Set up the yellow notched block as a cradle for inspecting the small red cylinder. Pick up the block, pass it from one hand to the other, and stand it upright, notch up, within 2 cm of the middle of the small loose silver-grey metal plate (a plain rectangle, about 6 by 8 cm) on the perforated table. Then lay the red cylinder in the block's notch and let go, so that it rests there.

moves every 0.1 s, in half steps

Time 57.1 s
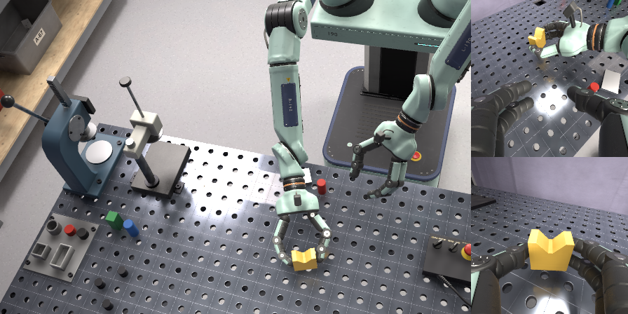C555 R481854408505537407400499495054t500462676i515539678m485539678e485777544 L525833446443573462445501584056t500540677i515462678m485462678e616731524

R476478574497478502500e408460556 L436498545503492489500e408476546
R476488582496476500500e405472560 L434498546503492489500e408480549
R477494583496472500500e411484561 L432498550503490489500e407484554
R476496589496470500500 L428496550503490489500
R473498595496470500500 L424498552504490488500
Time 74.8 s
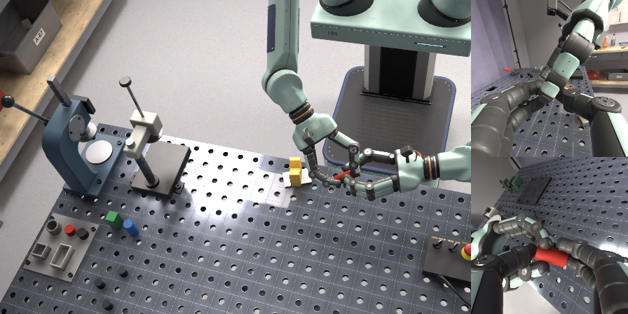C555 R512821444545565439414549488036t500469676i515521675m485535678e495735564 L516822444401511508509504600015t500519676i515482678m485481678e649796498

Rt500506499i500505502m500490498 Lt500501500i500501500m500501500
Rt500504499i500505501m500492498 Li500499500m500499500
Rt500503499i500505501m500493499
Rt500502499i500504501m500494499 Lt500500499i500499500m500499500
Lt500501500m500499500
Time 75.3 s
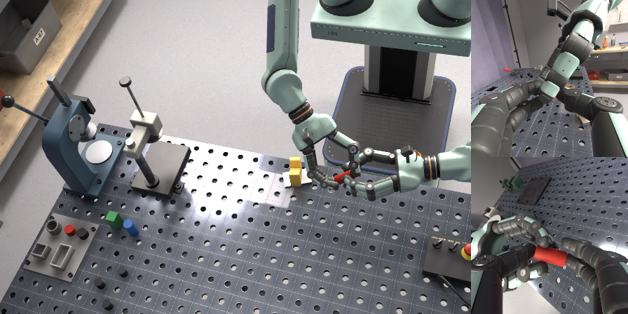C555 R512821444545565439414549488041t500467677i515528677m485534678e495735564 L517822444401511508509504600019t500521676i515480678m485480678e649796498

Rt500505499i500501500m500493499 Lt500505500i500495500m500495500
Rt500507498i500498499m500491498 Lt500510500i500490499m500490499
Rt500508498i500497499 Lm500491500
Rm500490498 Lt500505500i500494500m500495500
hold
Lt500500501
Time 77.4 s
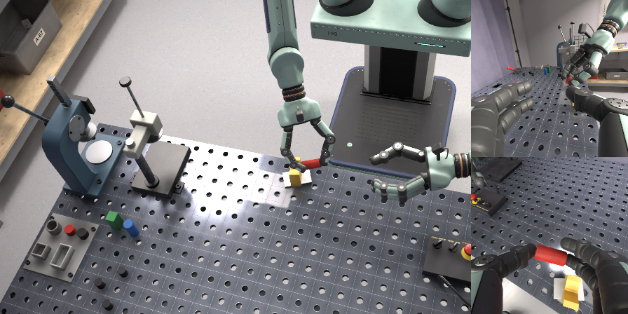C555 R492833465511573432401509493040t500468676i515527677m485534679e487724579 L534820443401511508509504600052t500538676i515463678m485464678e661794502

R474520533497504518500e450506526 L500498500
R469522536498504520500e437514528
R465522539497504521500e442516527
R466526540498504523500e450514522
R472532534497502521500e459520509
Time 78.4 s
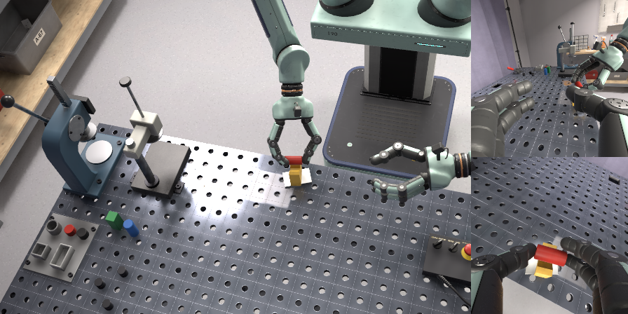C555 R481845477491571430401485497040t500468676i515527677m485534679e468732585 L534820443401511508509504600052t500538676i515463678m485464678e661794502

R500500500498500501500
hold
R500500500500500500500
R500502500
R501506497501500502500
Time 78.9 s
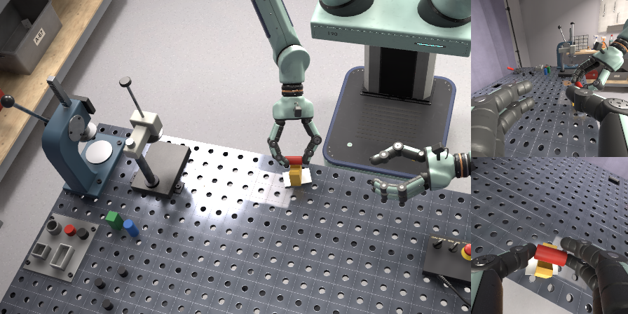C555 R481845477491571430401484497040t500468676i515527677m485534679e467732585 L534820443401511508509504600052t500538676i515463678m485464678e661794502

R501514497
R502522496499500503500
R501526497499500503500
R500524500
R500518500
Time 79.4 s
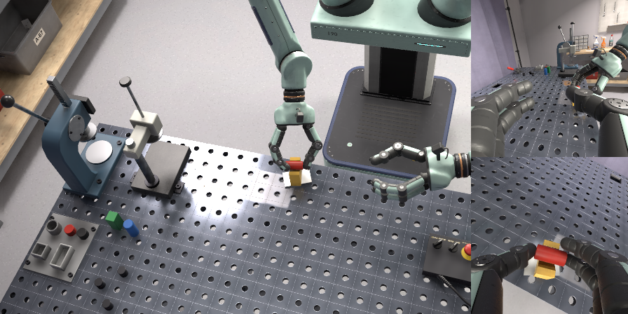C555 R481851477490571430402482497040t500468676i515527677m485534679e466736582 L534820443401511508509504600052t500538676i515463678m485464678e661794502

R501512502
R500506500
hold
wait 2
Rt500503499m500495499
Rt500501500m500499500
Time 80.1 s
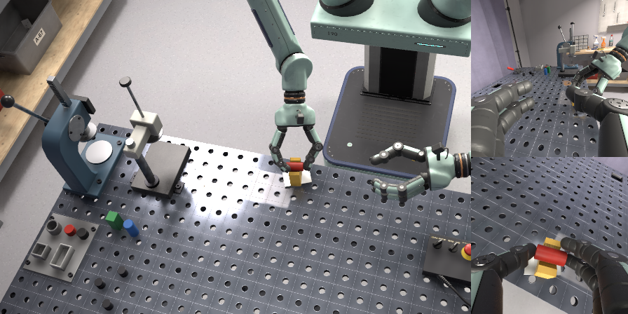C555 R481852477490571430402483497040t500468676i515527677m485534679e465738581 L534820443401511508509504600052t500538676i515463678m485464678e661794502

Rt500499500i500501500m500501500
hold
Rt500499500i500502500m500501500
Rt500499500i500502500m500501500
Rt500494500i500506500m500505500
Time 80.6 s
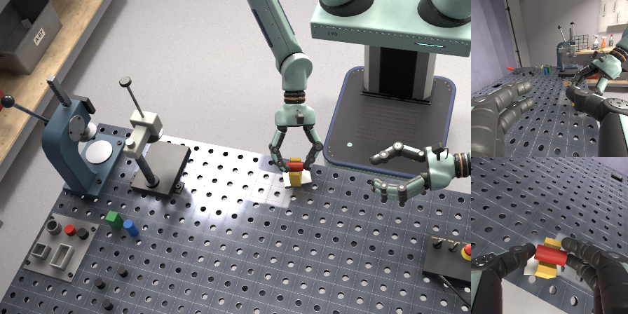C555 R481852477490571430402483497044t500466677i515528677m485537679e465737581 L534820443401511508509504600052t500538676i515463678m485464678e661794502

Rt500493500i500510501m500506499
Ri500509501m500504499
Ri500506501m500500499
hold
Ri500502500
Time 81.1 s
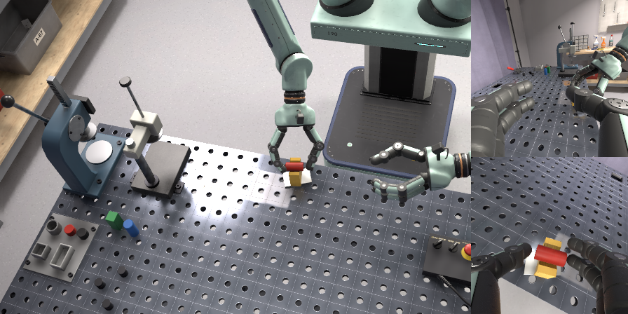C555 R481852477490571430402483497057t500459677i515538678m485540678e465737581 L534820443401511508509504600052t500538676i515463678m485464678e661794502

R500496504t500496500i500505500m500502500
R502490511t500494500i500507500m500505500
R504476521t500497500i500503500m500503500
R506460536t500496500i500504500m500505500
R508444550t500493500i500506500m500507500
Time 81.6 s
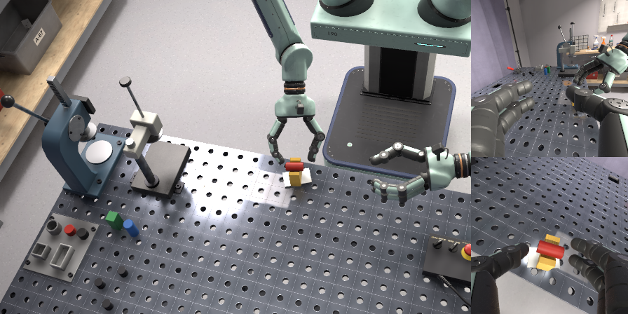C555 R482846482490570430402483497068t500454677i515544678m485545678e466733585 L534820443401511508509504600052t500538676i515463678m485464678e661794502

R507428557t500490500i500510500m500509500
R506424555t500490500i500510500m500509500
R508428547t500494500
R507444533
R506462520
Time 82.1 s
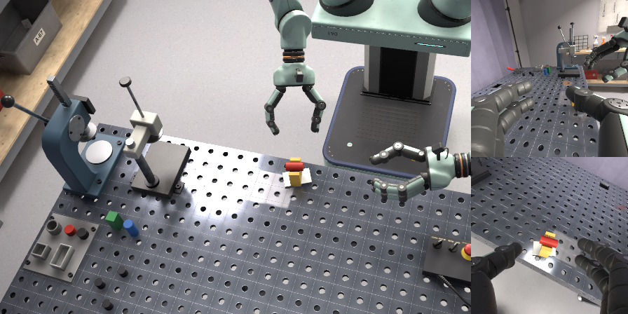C555 R484829494490570430402482497089t500443677i515555678m485555678e474718603 L534820443401511508509504600052t500538676i515463678m485464678e660794502

R502482511
R499492503
hold
hold
hold
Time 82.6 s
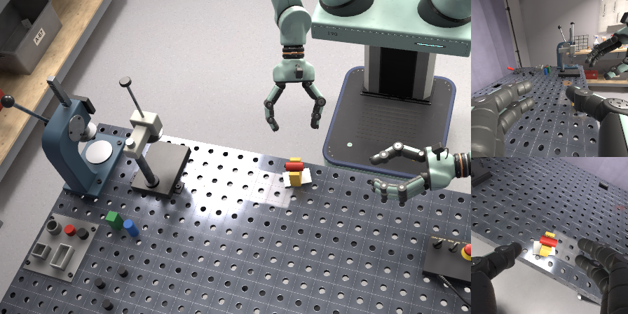C555 R484827495490570430402483497089t500443677i515555678m485555678e476716605 L534820443401511508509504600052t500538676i515463678m485464678e661794502

hold
hold
hold
hold
hold
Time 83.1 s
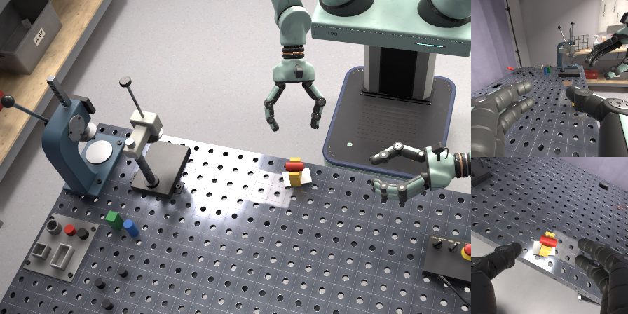C555 R484827495490571430402483497089t500443677i515555678m485555678e476716605 L534820443401511508509504600052t500538676i515463678m485464678e661794502

done
